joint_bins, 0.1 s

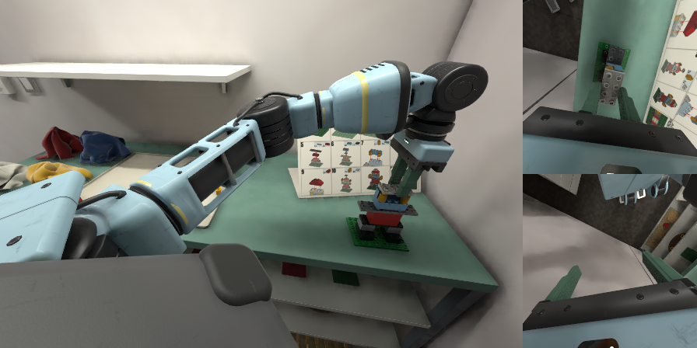R joints 33 119 48 123 -36 108 -126, 270 -310 326, 0 0 -100, 0 100 0, 110. L joints 131 31 -83 68 93 -105 1, 622 237 161, 0 1 -100, 60 80 0, 31. Torso joints 345. Base. Head 60 33. Camera 178 77 426, 41 73 -55, 87 -49 0

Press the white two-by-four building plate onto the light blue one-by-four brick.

128 128 128 128 128 128 128 255 128 128 128 129 128 128 128 0 128 128 128 128 128 128
